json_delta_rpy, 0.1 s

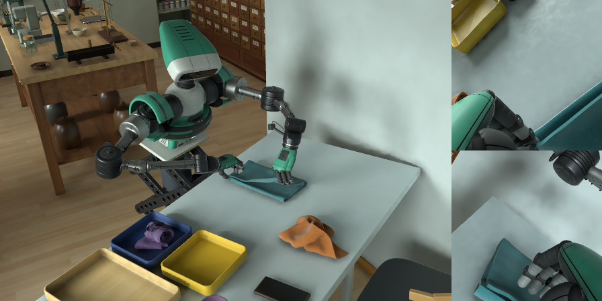R 382 -74 54, 3 42 -91, 4 90 42, 27, tips 15 26 124, 21 68 126, 4 68 125, -13 68 121, -27 70 110. L 611 -37 85, 1 26 -97, 5 96 26, 0, tips 15 -40 126, 21 -51 126, 3 -50 126, -13 -47 122, -27 -49 110. Base. Camera 1496 -1370 1075, -58 66 -47, 77 63 -6

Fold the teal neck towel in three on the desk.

{"right": {"position": {"x": 2.0, "y": 0.0, "z": 0.4}, "rotation": {"roll": 0.1, "pitch": 0.2, "yaw": 0.2}, "grip": 0.27}, "left": {"position": {"x": -0.9, "y": 3.0, "z": 3.3}, "rotation": {"roll": -0.7, "pitch": -0.1, "yaw": 0.2}}}
